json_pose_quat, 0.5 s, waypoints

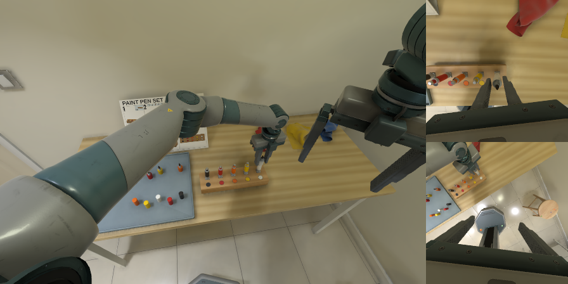R 394 -201 488, -1 0 -100, -34 -94 0, 128. L 661 -107 129, 0 0 -100, 45 -89 0, 34. Base. Camera 134 12 814, 65 13 -75, 19 -98 0
{"right": {"position": [0.394, -0.201, 0.488], "rotation": [0.001, 0.985, -0.174, -0.003], "gripper": 0.128}, "left": {"position": [0.661, -0.107, 0.129], "rotation": [0.000, -0.972, -0.234, 0.001], "gripper": 0.034}, "base": [0.000, 0.000, 0.000]}

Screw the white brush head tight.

{"right": {"rotation": [0.002, 0.985, -0.174, -0.002]}, "left": {"position": [0.661, -0.107, 0.130], "rotation": [0.000, -0.627, -0.779, 0.001]}}
